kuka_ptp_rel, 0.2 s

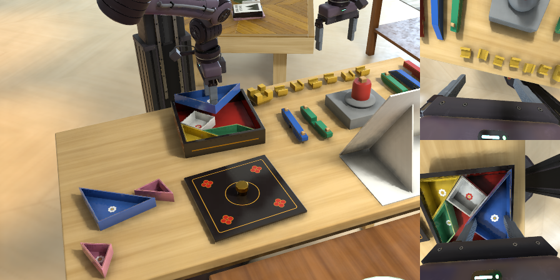R joints 74 2 -120 111 -67 -26 122, 217 14 852, 0 0 -100, -97 23 0, 61. L joints 83 114 -118 124 -59 -16 94, 204 449 903, 0 0 -100, 0 -100 0, 110. Torso joints 830. Base. Camera 1267 -450 1557, -74 32 -60, 44 90 -7

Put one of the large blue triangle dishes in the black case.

R: PTP_REL {A1 -0.36, A2 -0.08, A3 -0.31, A4 -0.52, A5 0.39, A6 -0.24, A7 -0.44}
R: GRIP(65.1)
